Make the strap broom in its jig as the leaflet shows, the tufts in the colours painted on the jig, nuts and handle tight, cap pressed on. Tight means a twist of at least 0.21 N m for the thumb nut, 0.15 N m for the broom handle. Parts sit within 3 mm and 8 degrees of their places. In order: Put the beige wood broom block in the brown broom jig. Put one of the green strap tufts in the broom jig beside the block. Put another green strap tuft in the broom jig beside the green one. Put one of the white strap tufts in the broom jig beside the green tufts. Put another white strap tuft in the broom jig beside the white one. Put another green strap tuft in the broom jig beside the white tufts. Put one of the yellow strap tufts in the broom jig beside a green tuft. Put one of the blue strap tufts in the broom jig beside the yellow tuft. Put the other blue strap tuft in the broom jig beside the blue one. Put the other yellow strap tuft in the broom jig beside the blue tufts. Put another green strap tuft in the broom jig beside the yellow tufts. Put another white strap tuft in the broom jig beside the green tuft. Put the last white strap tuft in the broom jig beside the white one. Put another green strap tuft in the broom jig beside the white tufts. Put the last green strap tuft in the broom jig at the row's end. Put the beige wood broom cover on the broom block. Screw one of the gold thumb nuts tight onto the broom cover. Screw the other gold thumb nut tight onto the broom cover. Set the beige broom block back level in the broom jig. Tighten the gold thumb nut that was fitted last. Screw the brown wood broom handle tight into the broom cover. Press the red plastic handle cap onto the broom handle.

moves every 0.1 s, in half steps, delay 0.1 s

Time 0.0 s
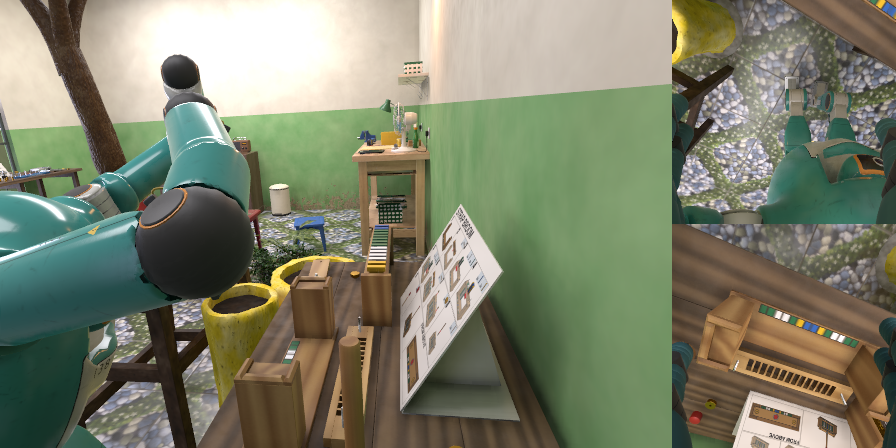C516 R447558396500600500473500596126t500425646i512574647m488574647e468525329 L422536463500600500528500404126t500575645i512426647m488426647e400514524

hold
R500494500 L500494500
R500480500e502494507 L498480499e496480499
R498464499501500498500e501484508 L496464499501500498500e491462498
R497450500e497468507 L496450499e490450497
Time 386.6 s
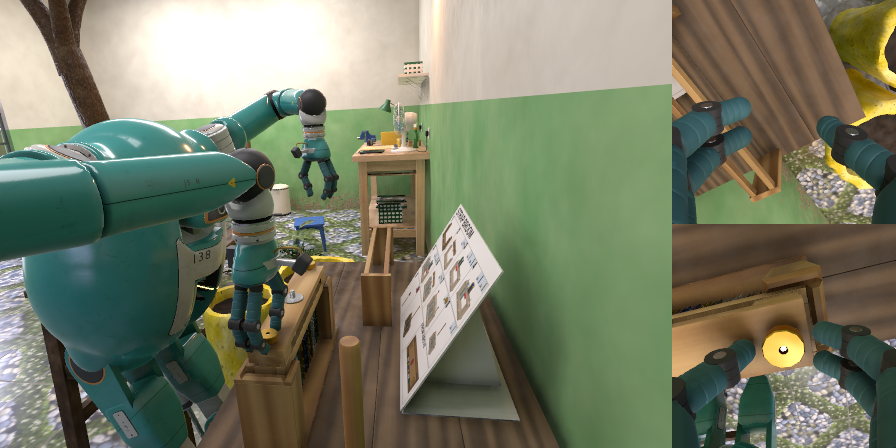C516 R468578380500600500472500404040t500471645i512528647m488529646e421515322 L484553515500600499426500567046t500532645i512469646m488469646e451493582

R502500501500432500500
R500504500502412501500
R501500498500404500500
R501500498500402500500
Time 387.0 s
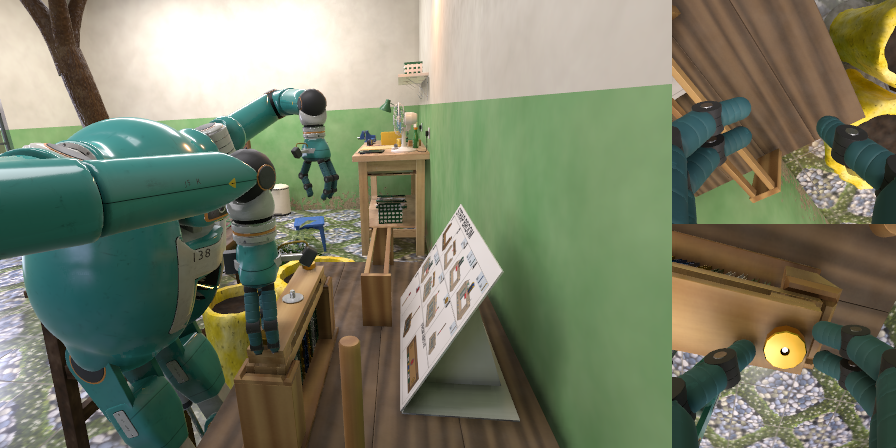C516 R468578379500600500530500405041t500471645i512529647m488529646e420516323 L484553515500600499426500567046t500532645i512469646m488469646e451493582

R502500501500402500500
R500500503500402500500i500496499
R500500503502402501500t500505499i500492498m500496499
R500500500502402501500t500510498i500491498m500492499e500496500
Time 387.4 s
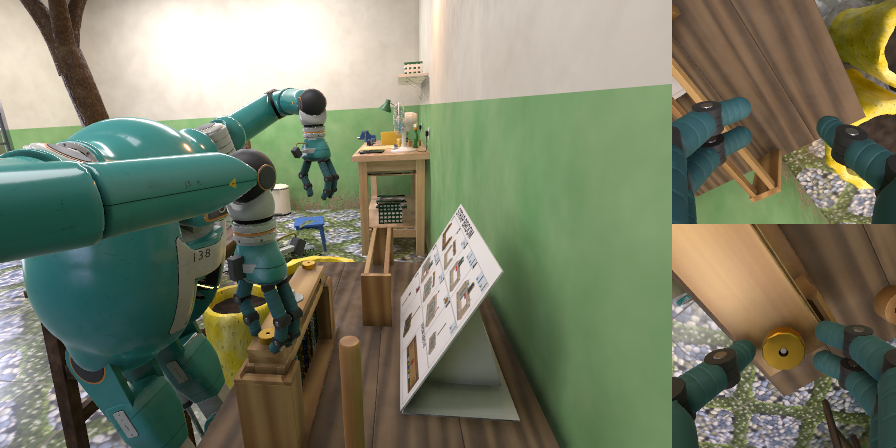C516 R469578380500600500581500441040t500471645i512529647m488529646e421516323 L484553515500600499426500567046t500532645i512469646m488469646e451493582

R500500500500402500500t500499501i500499500m500500501
R500500500500402500500t500496501m500502501
R499500502500402500500t500493502m500504501
R499500502500402500500t500497500
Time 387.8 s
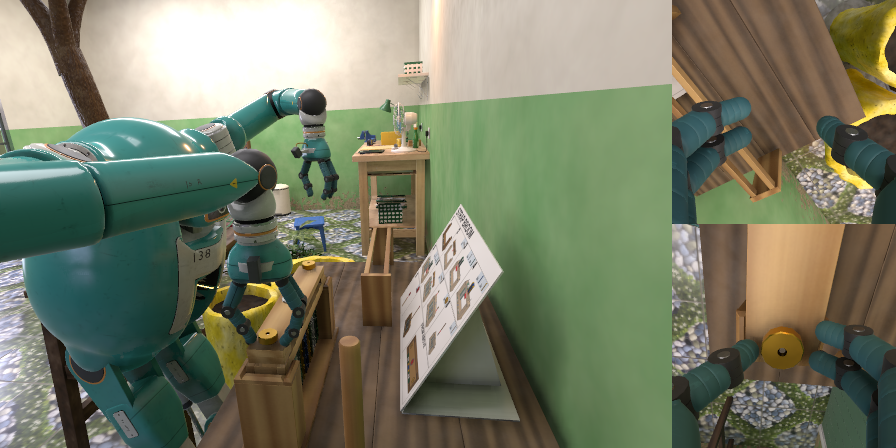C516 R469578379500600500598500518040t500472645i512532647m488527647e421516323 L484553515500600499426500567046t500532645i512469646m488469646e451493582

R497500500500400500500t500499500
R496500502502400501500i500492498
R492502504500400503500i500487498e500496500
R487506507499400504500i500484497
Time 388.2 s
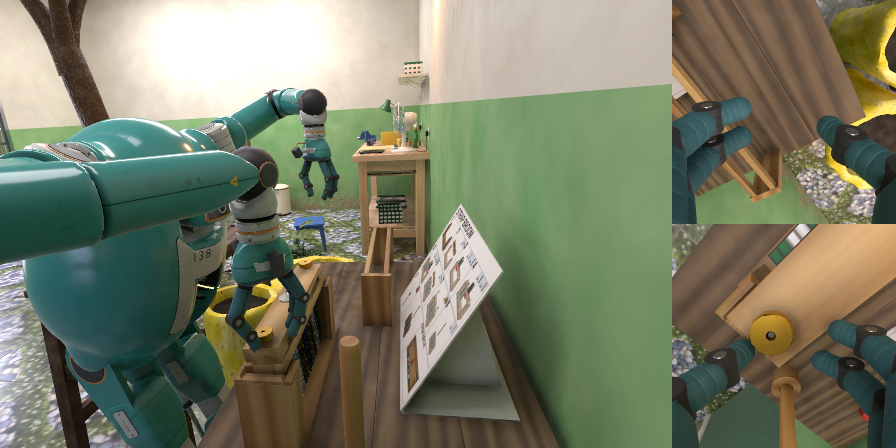C516 R472576378503600500563498578045t500471645i512538647m488528647e420516322 L485553515500600499426500567046t500532645i512469646m488469646e451493582

R480510509498398506500i500484498
R474516507497394507500i500483498
R470522502495394509500i500484500
R474528494491396508500i500485501
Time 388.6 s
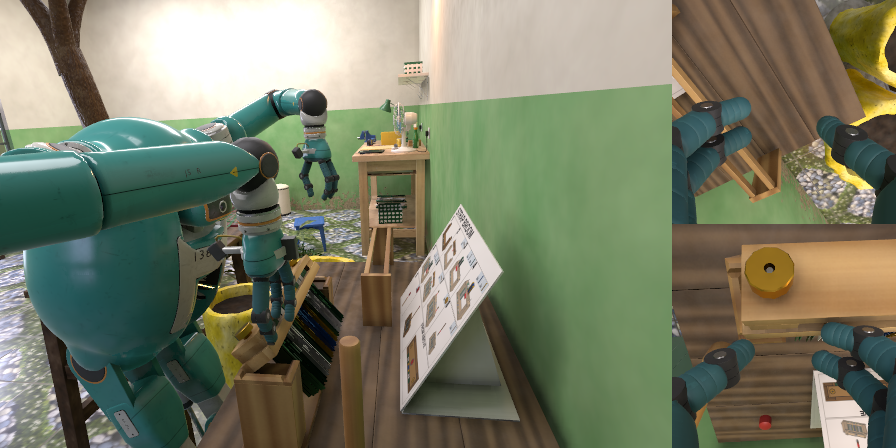C516 R471575381502600503496497600038t500470645i512524643m488528647e420516322 L484554516500600499426500567046t500532645i512469646m488469646e451493582

R487518494493398502500i500496503 L500496497501500498500
R483522492493398502500i500497503
R482526488493398502500i500498503m500504501e498504499
R481528485492398504500i500499503m500507502 L497496495
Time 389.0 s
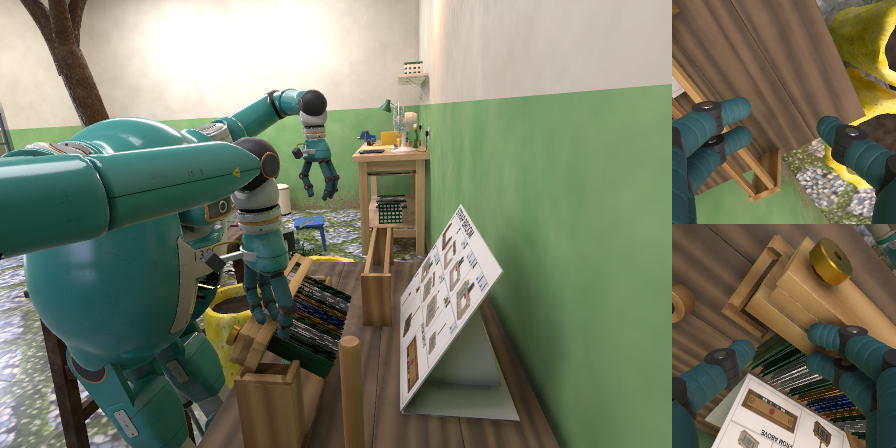C516 R471574383502600504430499572036t500470645i512525645m488521644e422516323 L484554516500600500426500567046t500532645i512469646m488469646e451493582

R481532479490398502500i500498503m500510503
R481534472490398500500i500496502m500512504
R499502492500500500500m500514505 L498498490
Ri500492501m500516505
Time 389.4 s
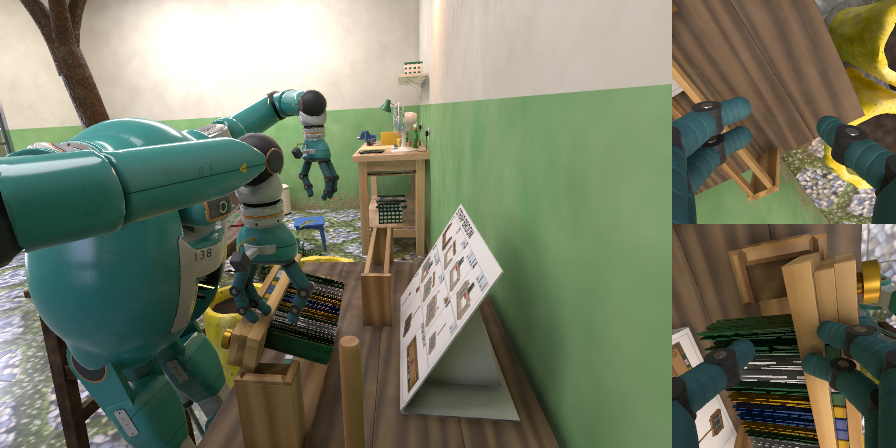C516 R471573386499600504403498526037t500470645i512531648m488520643e424517324 L484554517500600499426501567046t500532645i512469646m488469646e451493582

Rm500515504 L500496490
Ri500498499m500500499
Ri500500499m500495499
Ri500501498m500493498
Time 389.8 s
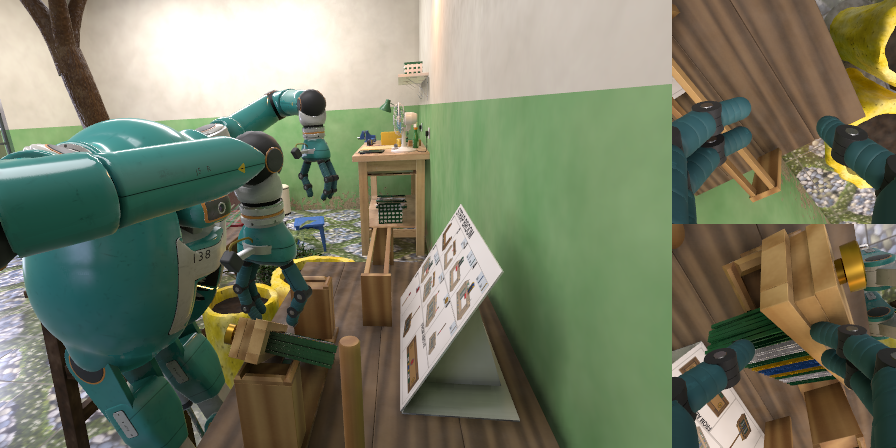C516 R471572385500600505410498544041t500470645i512526647m488532647e424517324 L484554516500600500426501567046t500532645i512469646m488469646e451493582

R498508490498498499500
R498506493
R498504496
R500502497
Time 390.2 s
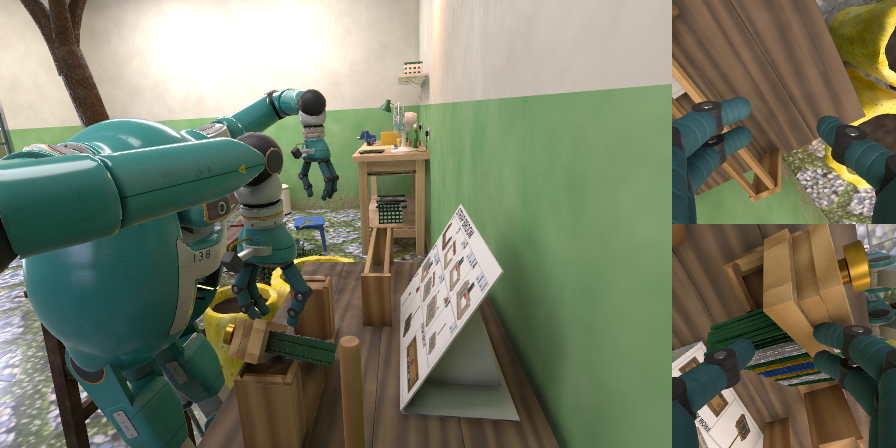C516 R472573385500600505410498543040t500470645i512528646m488528646e424517324 L484553515500600500426500567046t500532645i512469646m488469646e451493582

Rt500502500m500498500
R500502497t500505500i500496501m500495500
hold
Rt500505500m500495500
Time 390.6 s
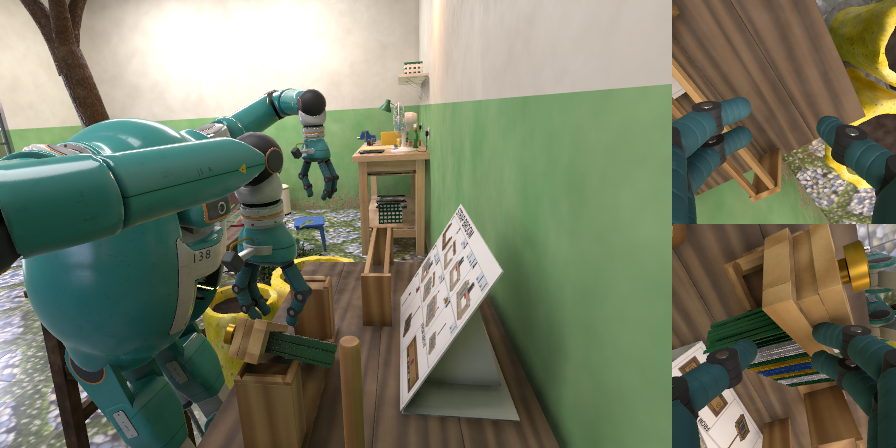C516 R472572385500600505410498543034t500474645i512527647m488525646e424517324 L484553515500600500426500567046t500532645i512469646m488469646e451493582

Rt500505500i500495500m500495500
Rt500505500i500494500
Rt500505500m500496500
Rt500505500i500494499m500496500
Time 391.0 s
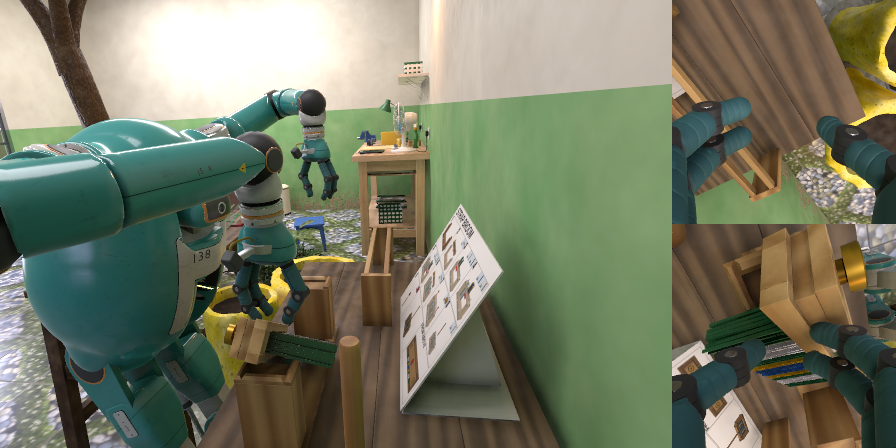C516 R471572385500600505409498542026t500480645i512525647m488520646e424517324 L484553515500600500426500567046t500532645i512469646m488469646e451493582

Rt500505500i500493499m500496500
Rt500505500m500496500
Rt500505500m500496500
Rt500505500i500493499m500496500
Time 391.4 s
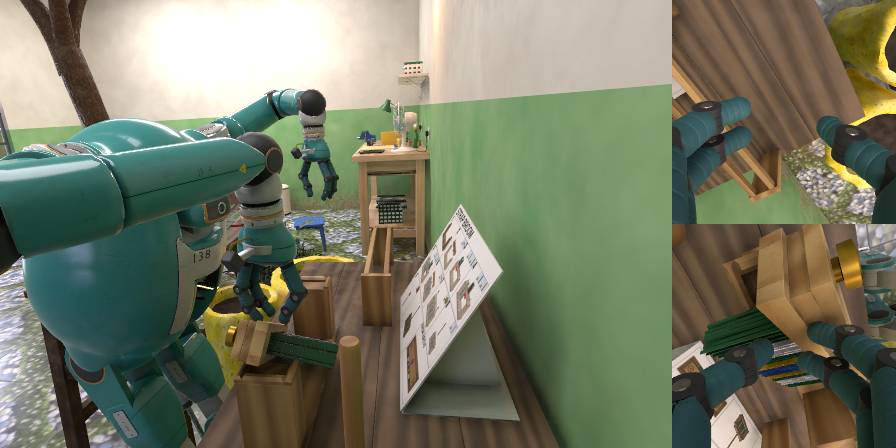C516 R471573385500600505409498542018t500485645i512524647m488516646e424517324 L484553515500600500426500567046t500532645i512469646m488469646e451493582

Rt500505500m500495500
Rt500505500m500495500
Rt500505500i500493499m500495500 L501500498
Rt500505500m500495500
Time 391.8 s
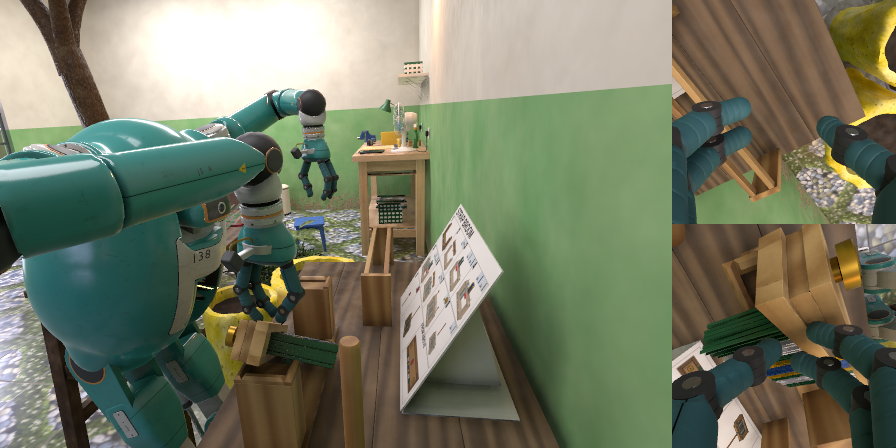C516 R471573385500600505409498542008t500491645i512523648m488511646e424517324 L484553515500600500426500567046t500532645i512469646m488469646e451493582

Ri500493499m500495500
Ri500492499m500495500
hold
Rt500502499i500495498m500498499
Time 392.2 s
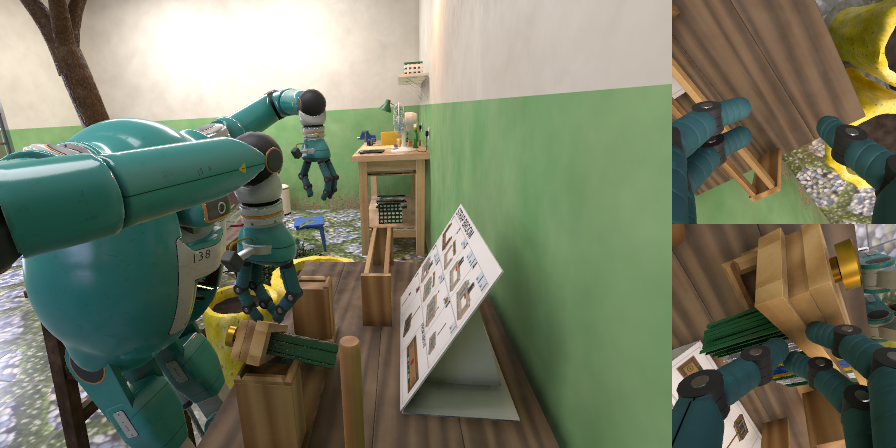C516 R471572385500600505409498542002t500494646i512523648m488505647e424517324 L484553515500600500426500567046t500532645i512469646m488469646e451493582

Rt500512494i500487496m500491496
Rt500523486i500477491m500483490
Rt500531478i500469486m500475485
Rt500526480
Rt500519485i500479490
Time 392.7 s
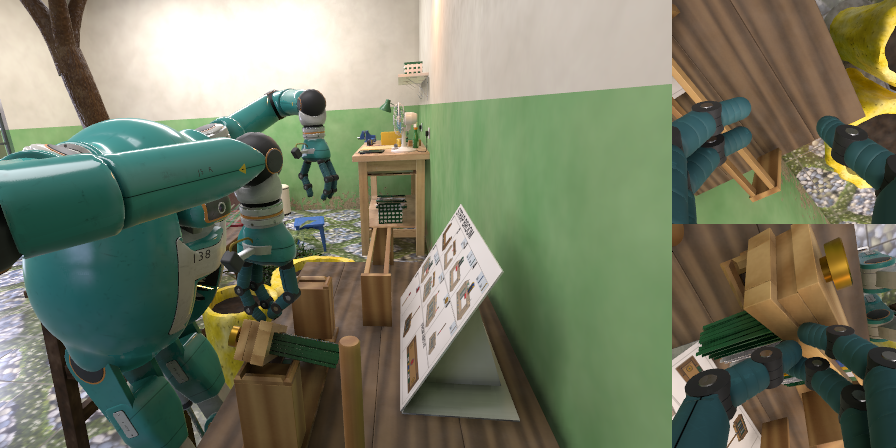C516 R471573385500600505409498542000t500508639i512511644m488502644e424517324 L484553515500600500426500567046t500532645i512469646m488469646e451493582

Ri500482491m500482489
R502500494498506499500t500514489m500485491
R502500494499518502500
R502500494499532502500
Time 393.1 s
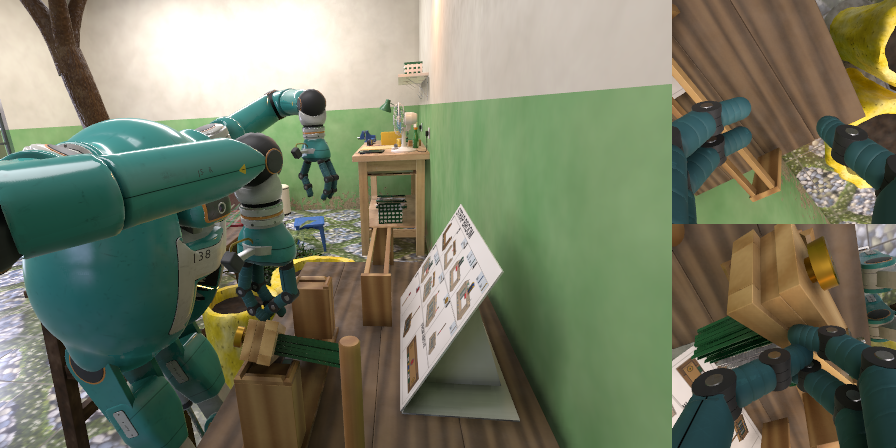C516 R471573385500600505411498545000t500510638i512511644m488496642e424517324 L484553515500600500426500567046t500532645i512469646m488469646e451493582

R502500494499550502500
R501500496499562502500t500514489
R501500498500568503500e500492500
R501500498500568503500i500483492
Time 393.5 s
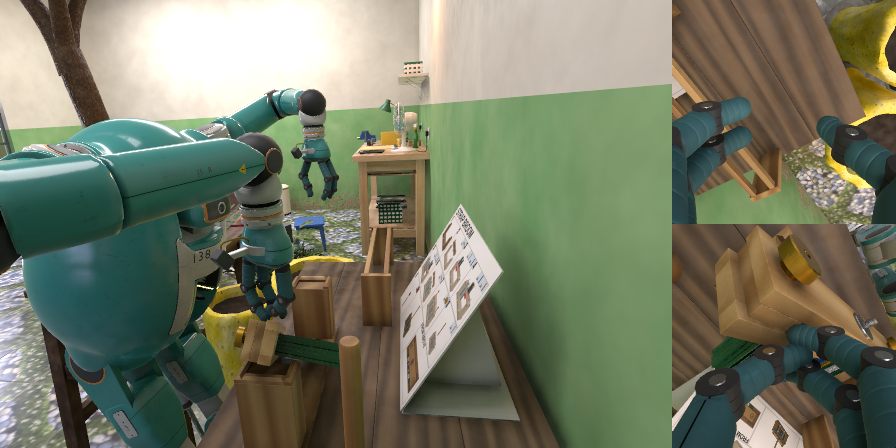C516 R471573385500600505433497574000t500510638i512509643m488496642e424516324 L484553515500600500426500567046t500532645i512469646m488469646e451493582

R502500501500566503500
R502500501500566503500
R500502500500566503500i500481491m500483490
R500502500500566503500
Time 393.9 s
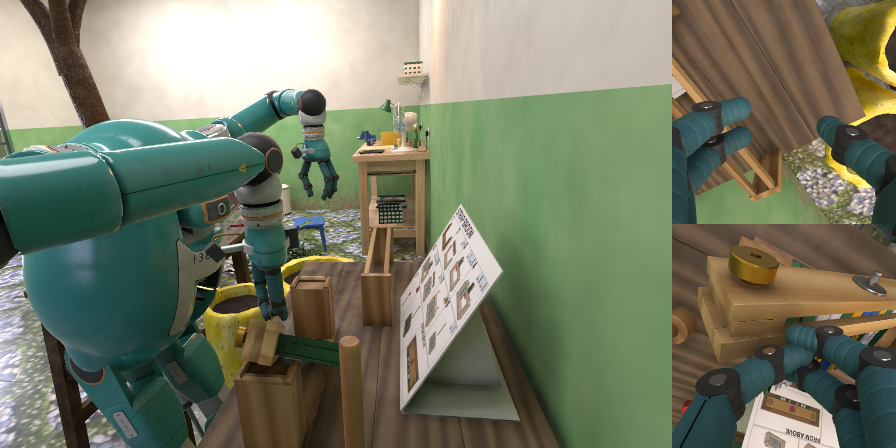C516 R472573385501600505471496596000t500510638i512509643m488496642e424516324 L484553515500600500426500567046t500532645i512469646m488469646e451493582

R500500500500566503500t500514489
R500500500500564503500t500516489i500483492m500484490
R500502497499566504500t500513492i500486494m500486493
R500502497501566506500t500510495i500489496m500489495e497492500
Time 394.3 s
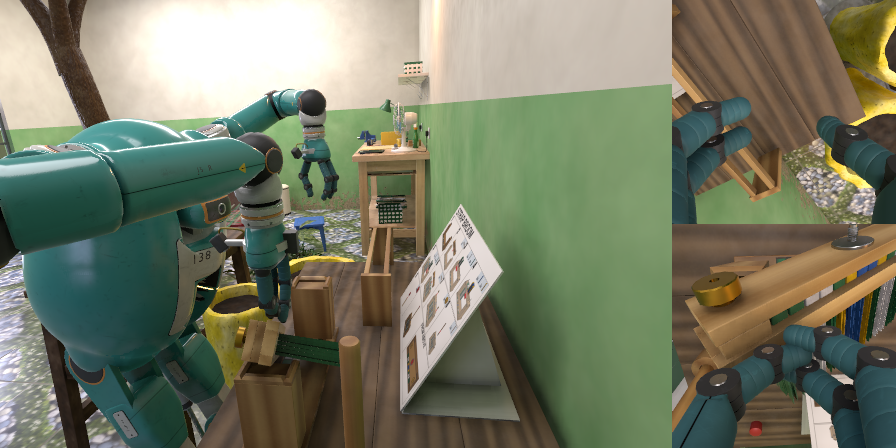C516 R472573385501600505525495597000t500510638i512508643m488496642e424516324 L484553515500600500426500567046t500532645i512469646m488469646e451493582

R498502496502566504500t500507497i500492497m500491496
R498504496500566503500t500503498i500494498m500493497
R497506497499566504500t500500499i500497499m500495498
R497506497501566506500t500496502i500500499m500498499
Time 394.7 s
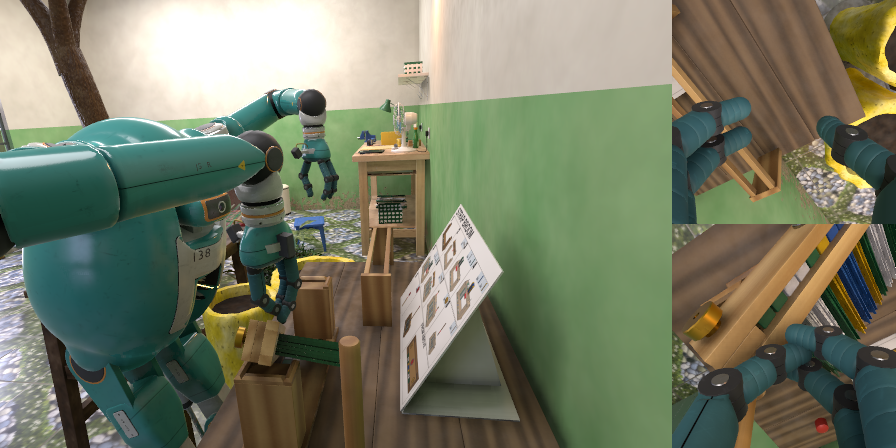C516 R472572385501600505567496574000t500510640i512509645m488499645e424514324 L484554515500600500426500567046t500532645i512469646m488469646e451493582

R495508496501566506500t500494504i500502501m500499500
R494508495499566504500m500499500
R493508497499566504500
R493508497501566506500
